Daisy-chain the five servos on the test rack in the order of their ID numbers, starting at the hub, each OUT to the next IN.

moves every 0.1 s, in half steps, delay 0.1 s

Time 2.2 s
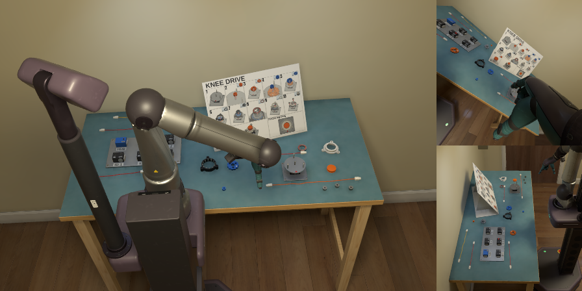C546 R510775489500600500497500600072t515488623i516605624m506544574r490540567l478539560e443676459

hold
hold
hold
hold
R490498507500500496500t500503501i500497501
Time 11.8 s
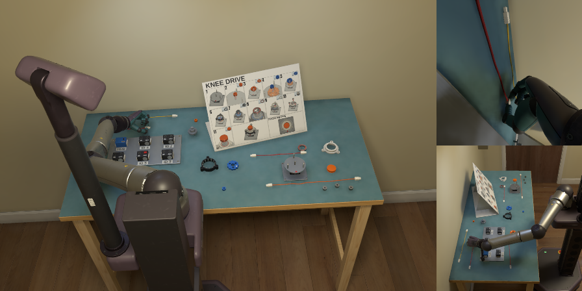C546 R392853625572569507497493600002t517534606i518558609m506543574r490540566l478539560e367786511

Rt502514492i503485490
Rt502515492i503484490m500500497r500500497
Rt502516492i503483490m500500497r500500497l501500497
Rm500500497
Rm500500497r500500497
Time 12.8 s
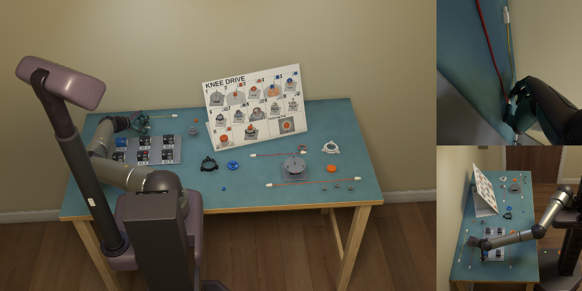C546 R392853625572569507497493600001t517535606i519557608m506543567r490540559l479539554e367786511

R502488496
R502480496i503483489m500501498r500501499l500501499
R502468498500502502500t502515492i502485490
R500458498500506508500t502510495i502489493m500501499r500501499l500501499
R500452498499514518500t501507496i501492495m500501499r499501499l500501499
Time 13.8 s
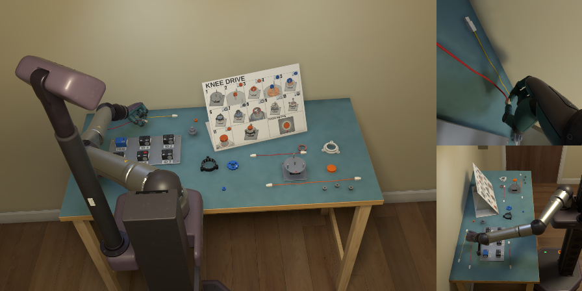C546 R391841624559581498513493599002t517534606i519557608m506545562r490543556l478542550e365773513

R492448498508528536500
R490450498508528534500
R490450496510530535500
R488450495510530535500
R488450495514530535500
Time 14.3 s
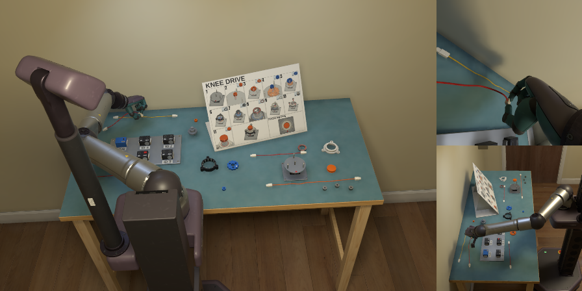C546 R388831624535593493535494594002t517534606i519557608m506545562r489543556l478542550e366761515

R488450495514528533500
R488450495516528531500
R488450497518528531500
R486452497520530531500
R488452497521530529500
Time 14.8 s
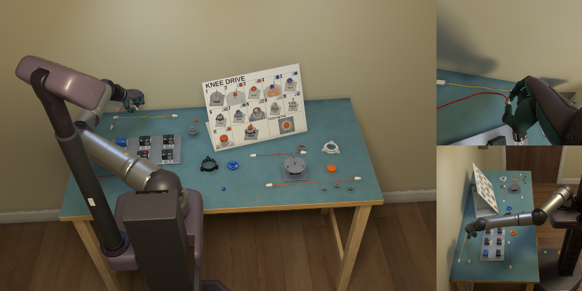C546 R384822624513599498553495585002t517534606i519557608m506545562r489543556l478542550e366752513

R486452495521528529500
R486450495523528527500
R488452495525528525500
R486450495527530525500
R488452497527530523500
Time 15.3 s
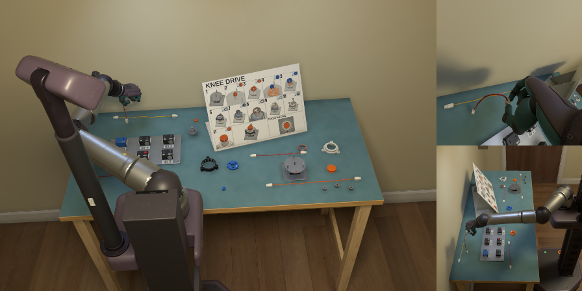C546 R380812624493599513570496571002t517534606i519557608m506545562r489543556l478542550e364746508

R488450497527530523500
R492452502529530521500
R496452506529528519500e483524473
R503468512531528520500e485536483
R511490519531528518500
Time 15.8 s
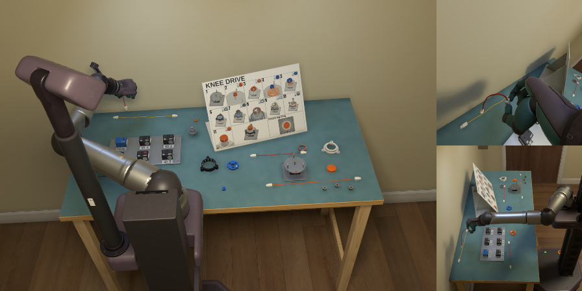C546 R377801625481591537586496551002t517534606i519557608m506545562r489543556l478542550e360747501

R515516521531528516500
R509534520531528514500
R497542516527526511500
R489544513524520509500
R483542511518514507500
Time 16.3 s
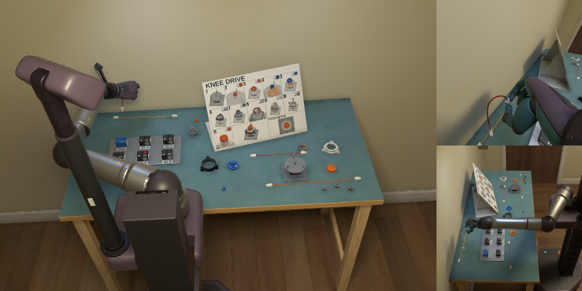C546 R378802630482579558594497534002t517534606i519557608m506545562r489543556l478542550e358760500

R484542509
R484536501506504502500
R491528486502502500500
R495522472
R500518464
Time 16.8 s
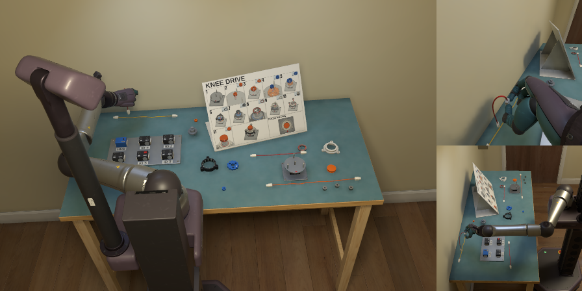C546 R375812632484572567597497526002t517534606i519557608m506545562r489543556l478542550e358770500

R502518462
R502518464
R502518464500496500500
R502518464500488500500
R504518464500478500500e486484459
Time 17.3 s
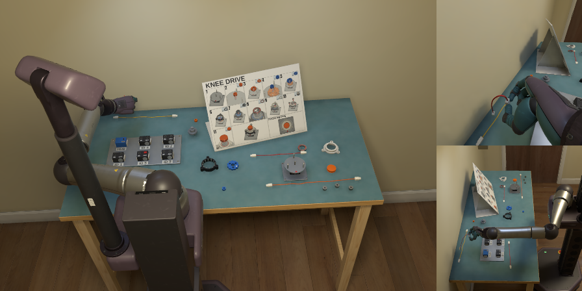C546 R374816625484572567596497526002t517534606i519557608m506545562r489543556l478542550e356772493

R502518466500468500500e488462467
R504520466500460500500
R506522466500456502500m500500501
R510526466500456500500
R514526469500460500500t501509495i502490494
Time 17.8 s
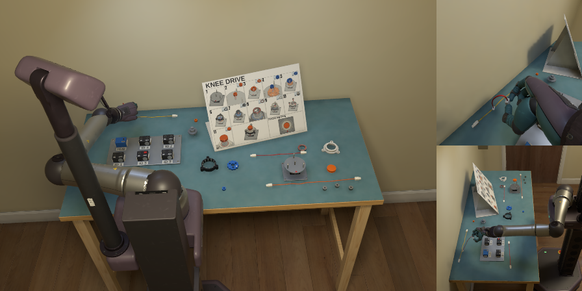C546 R374821618469573561588498547002t517534606i518557608m506545562r489543556l478542550e354761488

R510522468500460498500t501511494i503488493
R502516468500458500500t501513493i503487492
R494512468502454500500t501515492i503485491
R492514470502452502500t502516490i504484489
R496520470500452502500
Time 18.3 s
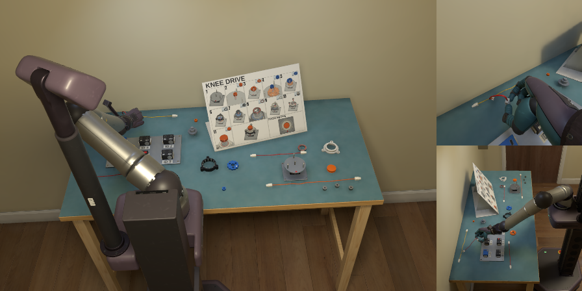C546 R375826612453573550571497571002t517534606i518557608m506545563r489543556l478542550e375722510

R500524470500452502500
R504526470500452502500
R506528468498452502500e583502562
R505530470498454502500e575510556
R505532470498454500500
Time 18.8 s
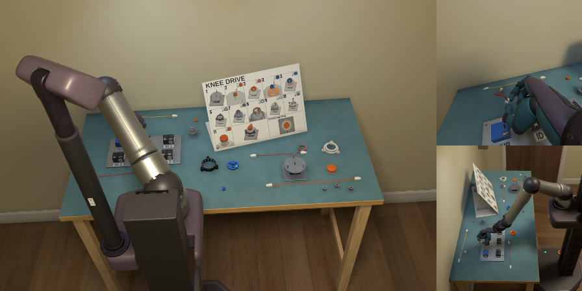C546 R373830606440573534546496589002t517534606i518557608m506545563r489543556l478542550e396716526

R505534472498454500500
R507532476498456500500
R507528480498458502500
R507522484498466502500
R505516488498474500500
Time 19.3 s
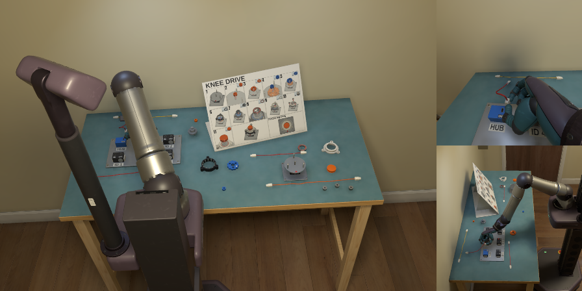C546 R373836600432573511512497599002t517534606i518557608m506545563r489543556l478542550e410720535

R504510492t501516490
R504506494t500512494i502488493m500500499r500501500
R504502496500498500500t500507496i502492495
hold
Ri496493496
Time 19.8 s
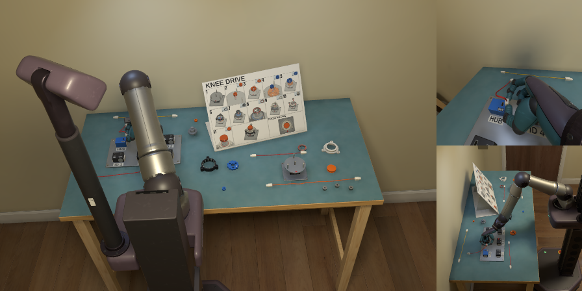C546 R374838598431573502501498600001t516535606i524556608m506545562r490543556l478542550e415722538

hold
hold
hold
hold
R502492498
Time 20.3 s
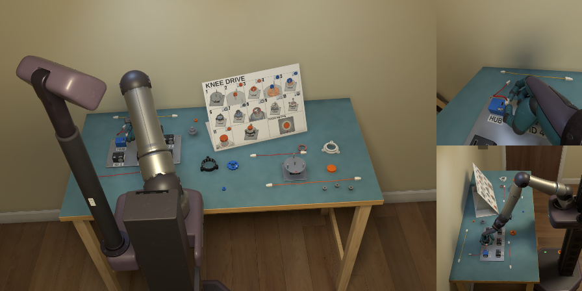C546 R374839598431573502500498600001t516535606i519557609m506545562r490543556l478542550e415722538

R502486498t502506497i501493496m500500501
R504476500i500494496
R510472502t501505497
R525472511500502492500t501505498e509478488
R543478518501502484500i501494497e503476486
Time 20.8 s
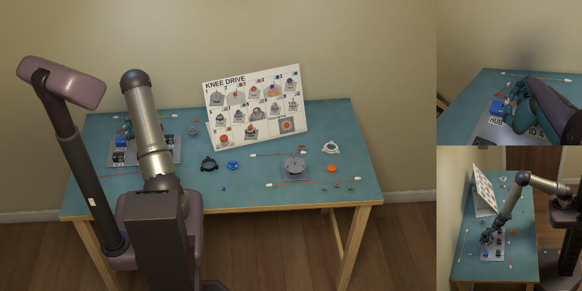C546 R374836598431573502501498600002t517534606i518557608m506545563r490543556l478542550e416720537

R555488527499504472500
R559498529498504464500
R559504531498506458500
R559508531498506454500
R559508529499508450500
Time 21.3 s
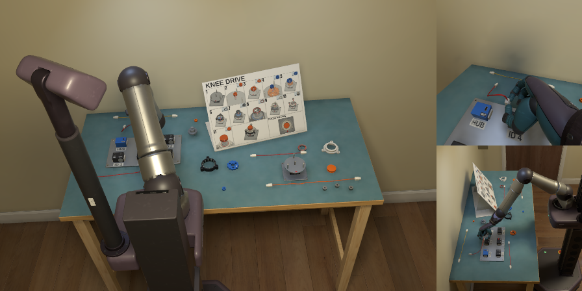C546 R383834603444583503502498600002t517534606i518557608m506545563r490543556l478542550e415715534

R559510529499508450500t501506496i502493496
R559510529497508450500t501508496i502492496
R559512531497506450500t501509495i502491495
R559510531497506450500t501510495i501490494
R559512531497506450500t501511494i501489493
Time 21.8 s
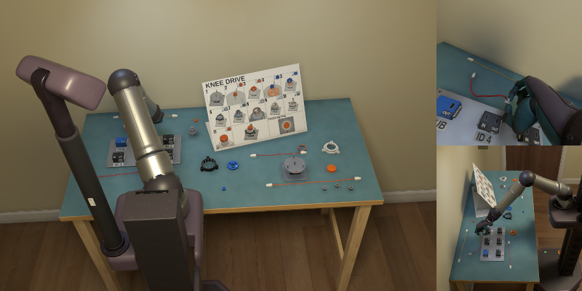C546 R397837609476597503507499600002t517534606i520557608m506545563r490543556l478542550e408715531

R559512529495508450500
R557512529495506450500i502489494
R559512529495506450500i502488493
R559512529495506450500e477548515
R559512531495506450500
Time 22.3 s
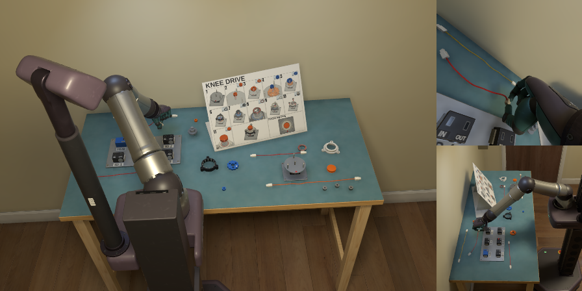C546 R412840617515599499511500599002t517534606i519557608m506545563r490543556l478542550e400722532

R557512531495506450500i496490493
R557514531492506452500t503510495i494492495
R557516529492506452500t504511494i495490493
R557520529492506454500t503510495i497491494
R557524527494506458500t503508495i500491494
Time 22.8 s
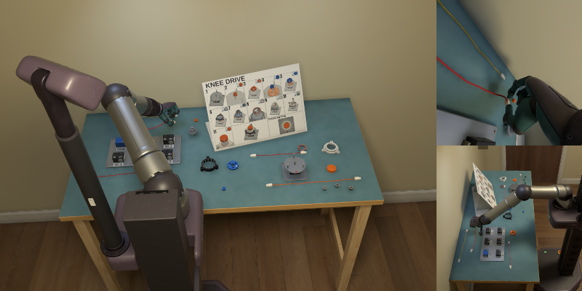C546 R425843623549587492516500599001t517535606i520556609m506545563r490543556l478542550e397734536

R549530524494504466500t502508496i502493496
R543536520495504474500t501505497i501495497
R529538513497502484500
R516534505
R506524500
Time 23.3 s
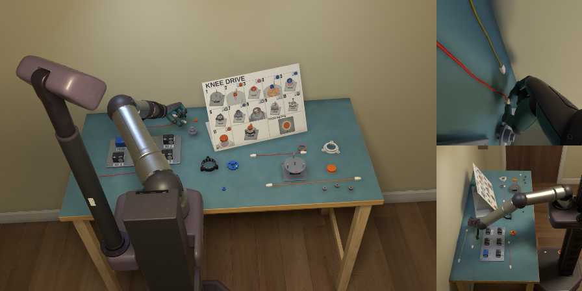C546 R435849628568572486519501598002t518534607i519557608m506545563r490543556l478542550e398750541

R502514498t501504498i501496498
Rt500501499i500499499
Rt500499500i500501500
Rt500496500i500503500
Rt500494500i499505500
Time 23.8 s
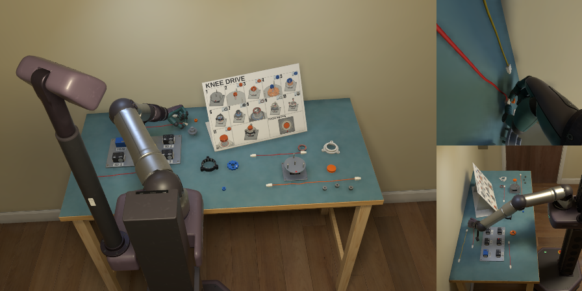C546 R436852628568572486519500598002t518534606i518557608m506545563r490543556l478542550e398753542

Rt499487501i498516499m500499505r500498504l500498504
Rt499491501i498513499m500499506r500499503l500499503
Rt499495500i499508499m500500506r500498507l501498506
Rm500500506r500499504l501499502
Rm500499505r500500504l501498503
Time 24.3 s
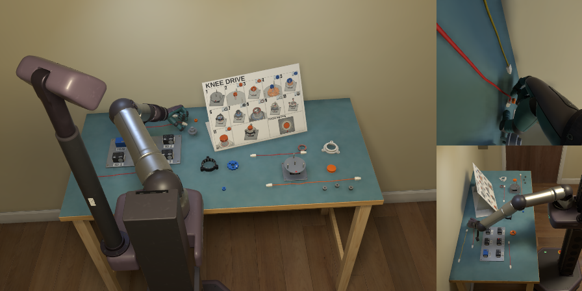C546 R436852628568572486519500598021t517522607i517572607m506544568r490542560l478540554e398753542

Rt499496500i499506500m500499504r500500502l501499503
R502494498t498491503i498509503r500500502
R502488498m500500501r500500502
R502480498t499495502r500500502l500500501
R502474498r500499501
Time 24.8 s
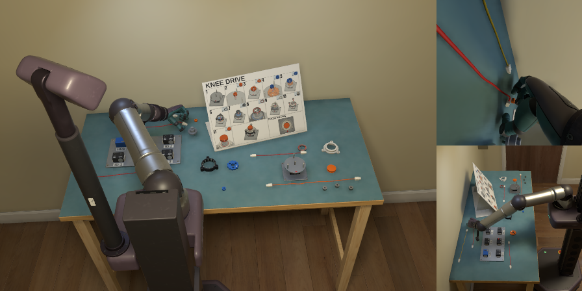C546 R436852628568572486519500598030t516516608i516578609m506543574r490541564l479539558e398753542

R502472498r500499501
R502472498
R502472498
R502472498
R502478498
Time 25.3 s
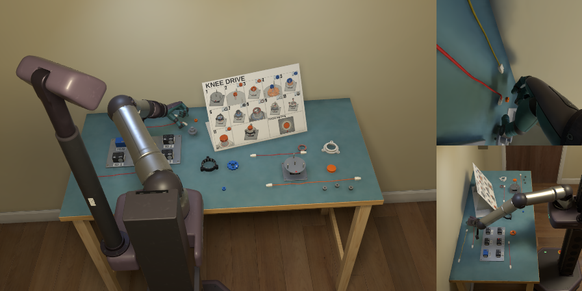C546 R436847629568572487519500598033t515514609i515581610m506543574r490540566l479539559e398749541

R502484498
hold
hold
hold
R500498498504502506500t501504497i501494497
R498496498507502514500t502511497i502488497
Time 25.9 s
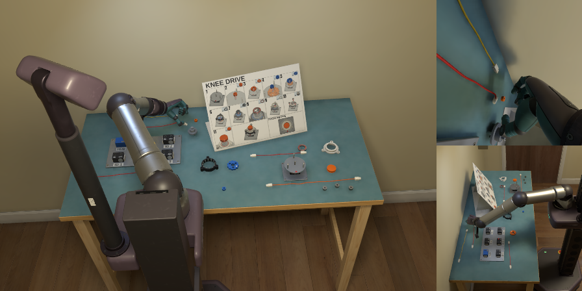C546 R436844629568572486519500598033t515514609i515581610m506543574r490540566l479539559e398746540

R498500498513504523500t502512497
R498504496515504527500t501508499i501495500
R498510498515504527500t500501500i500496500
R498510498513504523500t500498500i500497500
R498510498509502516500t500498500
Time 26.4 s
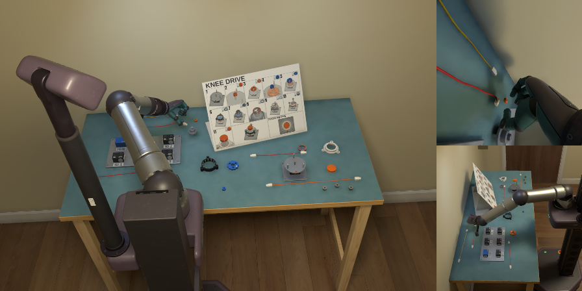C546 R434845629557582491522496598016t517525606i517569608m506543574r490540566l479539559e398743540

R498506498t500503500
Rt500501500i500499500
R500500498502500502500t500504498i501495498m500500498r500500498l500501499
R502500498t500501499i500498499m500501500r501500500l500501500
Rt501505499i501496499m500500498r500500498l500501499
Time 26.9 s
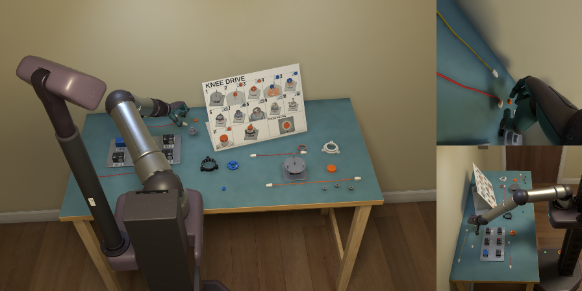C546 R434847629551586494523493597015t517525607i517566608m506543574r490540566l479539559e398742539

Rt500500501i499503501m500500501r500500501l500500501
Rt500500501m500500501
hold
hold
R502506498500498500500
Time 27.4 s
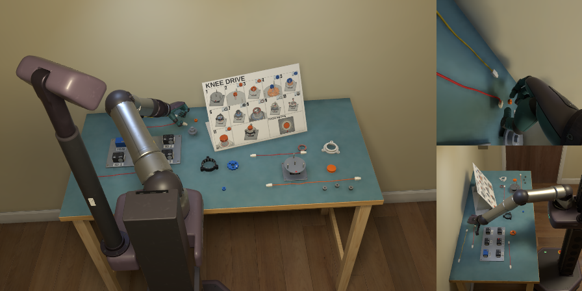C546 R434847629551586494523493597012t517528606i517566607m506544574r490540566l478539559e397742539

R504514498500496502500
R504520498500494502500l501500500
R506522498500494502500
R504522496500494502500
R502522496500494502500
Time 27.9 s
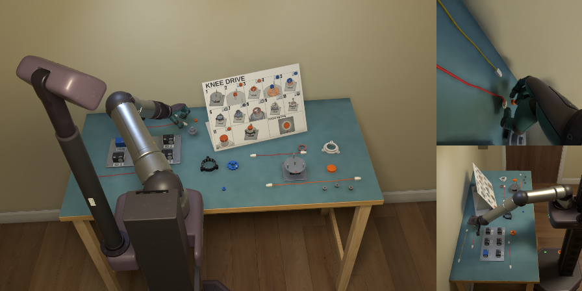C546 R434850629550586496520493598013t517527606i517567607m506544574r490540566l479539559e397744540

R502518498
R502516498
hold
hold
R502504498
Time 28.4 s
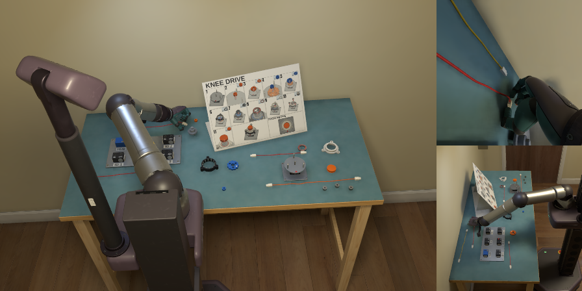C546 R434853629550587497518494598013t516528606i517567607m506544574r490540566l479539559e397747540

Rt501504500i500495500
hold
Ri501495500
Rt502503501i501495500
hold
Rt501498501i500495500
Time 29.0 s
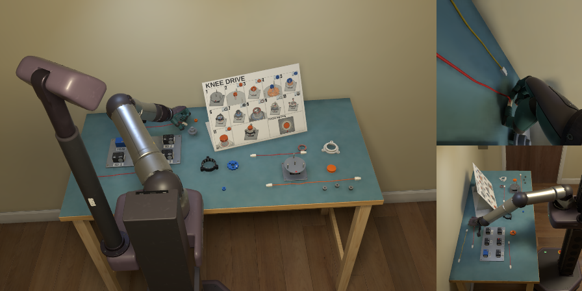C546 R434853629550587497518494598007t516531606i518562608m506544574r490540566l479539559e397747540

Rt501496500i500495500
hold
Ri500496501
Ri501496501
Ri501496500
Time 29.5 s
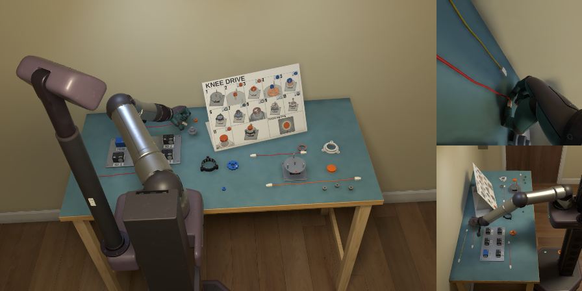C546 R434853629550587497518493598006t517529605i519556607m506544574r490540566l479539559e397747540

Rt500502500i500498499
Rt501509497i501492495m500500498r500500498l500500498
Rt502515494i503488492m500500497r500500497
Rt502516493i503485490m500500497l501500497
Rt502516492i504483489m500500497r500500497
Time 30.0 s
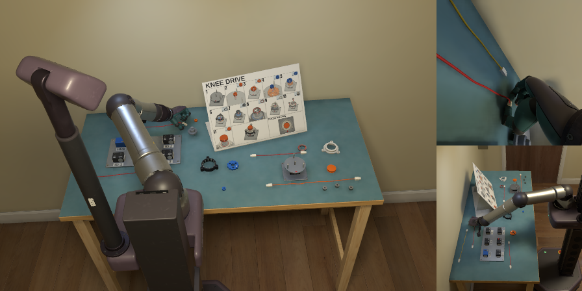C546 R434853629550587497518493598003t517531606i519554607m506544573r490540565l479539558e397747540

Rm500500497r500500497l501501498
Rm500500497l500500498
Rm500500497r500500497l500500498
hold
Rm500500497r500501497l500501498
R504500498
R504494498m500500497r500501498l500501498
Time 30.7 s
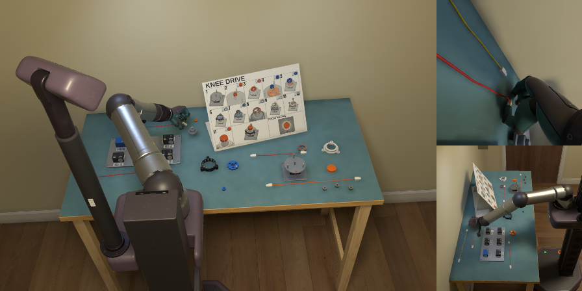C546 R434853629550587497518493598002t517533607i519555609m506544566r490540559l479540554e397747540

R504486498
R502476496502502502500t502514491i504482487m500501498r499501498
R498464496502506506500t501510494i503485490l500501499
R492454496503510512500t500505496i502489493m500501499e522454499
R486442497505518520500r500502499l500501499
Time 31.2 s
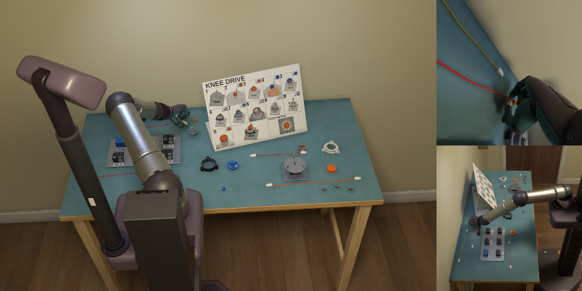C546 R434850629549587497519493598002t517533607i519555609m507545563r490542556l478541552e397744540

R476432497507524526500
R466426496508530530500t501504497i497491494
R458426494508530532500
R454430494510530533500
R452432494512530533500
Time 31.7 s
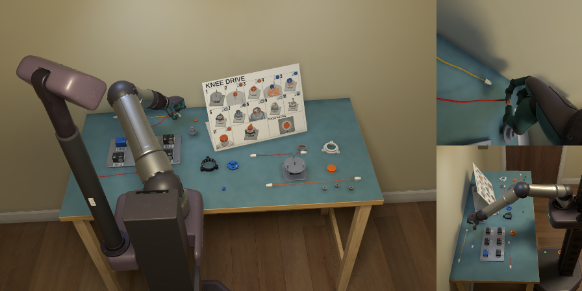C546 R428837628531595495536493593001t516534606i525554609m507545562r490543556l478542551e403730538

R448434493514530531500
R446434493514530531500t503504497i497490494
R446434493517530529500
R446434493519532529500
R448434493521532527500i495490493
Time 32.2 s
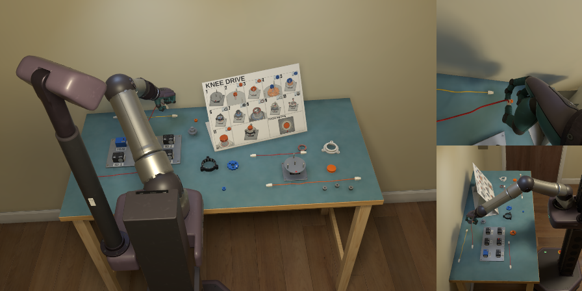C546 R417825628511599500555494584001t517534607i526553609m507545562r490543556l478542551e403720532

R446436493521530527500
R446438493521530525500
R444438493523530523500t502505496i501490494
R442438495525530523500
R440442497525530521500
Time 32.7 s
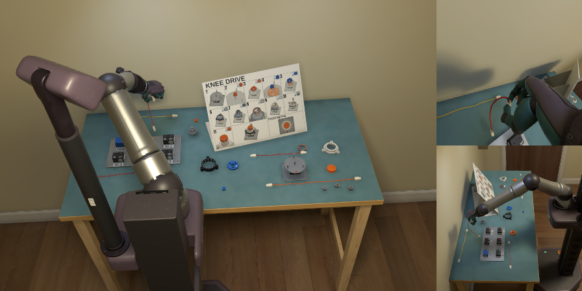C546 R405812627493599514573495568002t520533608i519555609m507545562r490543556l478542551e398713524

R436448503527530521500
R433456509527530519500
R429478516529532517500
R429500522529532515500e446554497
R431524525529530515500e442572503
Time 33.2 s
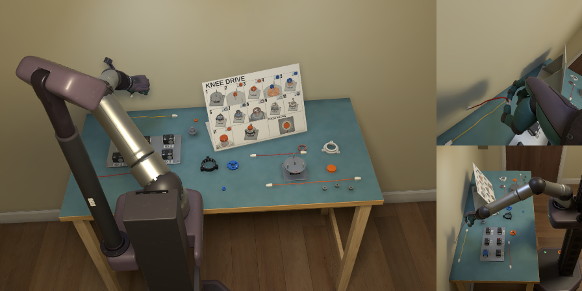C546 R389800630483591538588496548002t520533607i522555609m507545562r490543556l478542551e389714517

R439538521527528513500i499490493
R449546513523522511500
R458548508520518507500
R468544504514512505500t500505496
R474540499
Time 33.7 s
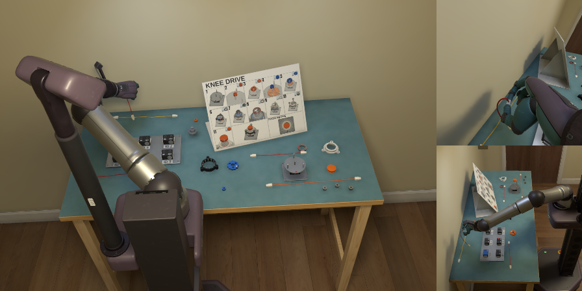C546 R376807635485581557596497529002t520533607i520555609m507545562r490543556l478542551e378729518

R483530489
R491526476
R496518468
R500518464
R502516464
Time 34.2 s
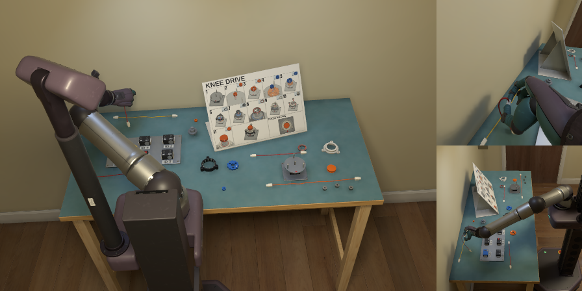C546 R372814633486579560596497526002t520533607i520555609m507545562r490543556l478542551e373735516

R502518464
R502518464500494500500
R502518464500484500500
R504520466500472500500
R504520466500464500500
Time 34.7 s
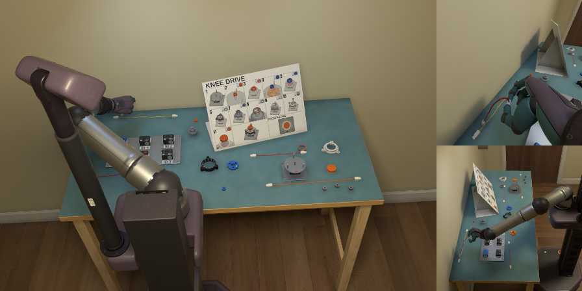C546 R372818626485579559596497528002t520533607i520555609m507545562r490543556l478542551e370734511

R506520466500458500500
R504520466500456500500
R504522466500454500500
R504522466500454500500
R506524468500454502500t499505496
